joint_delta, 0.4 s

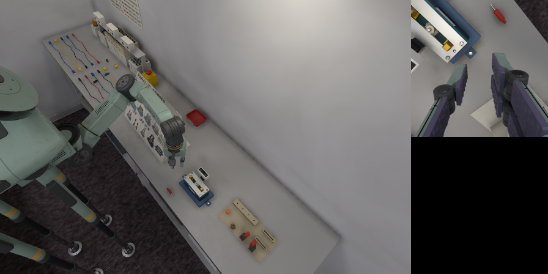R joints -6 111 74 105 65 99 37, 504 -348 195, 0 0 -100, -63 78 0, 27. Torso joints 610. Base. Camera 192 -772 1094, 45 39 -81, 68 -73 3

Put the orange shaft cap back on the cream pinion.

R500500500500500500500499 B493427501
